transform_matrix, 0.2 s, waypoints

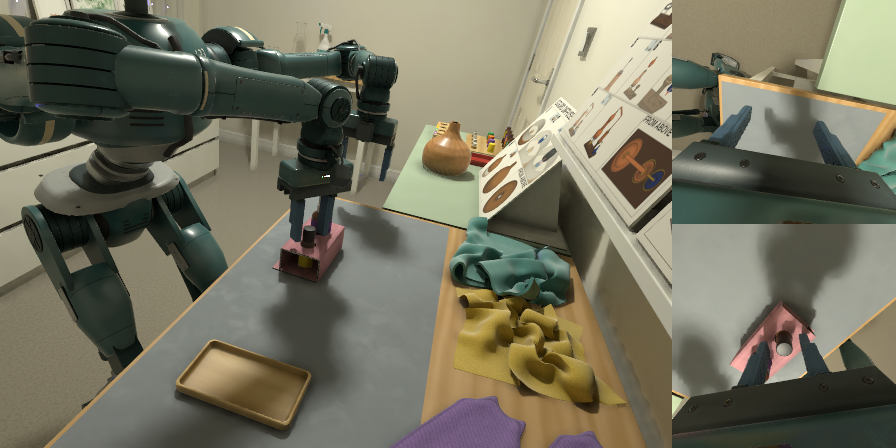R 442 12 74, 0 0 -100, -34 -94 0, 42. L 373 293 92, 0 0 -100, 97 26 0, 87. Base. Camera 778 -489 412, -44 77 -47, 82 55 14
right matrix: 0.939 -0.343 0.000 0.442 -0.343 -0.939 -0.003 0.012 0.001 0.003 -1.000 0.074; gripper: 0.042
left matrix: -0.257 0.966 0.001 0.373 0.966 0.257 0.003 0.293 0.003 0.002 -1.000 0.092; gripper: 0.087
base: 0.000 0.000 0.000

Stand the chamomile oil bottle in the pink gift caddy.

right matrix: 0.939 -0.343 0.000 0.442 -0.343 -0.939 -0.003 0.012 0.001 0.002 -1.000 0.077
left matrix: -0.257 0.966 0.001 0.373 0.966 0.257 0.003 0.293 0.003 0.001 -1.000 0.092
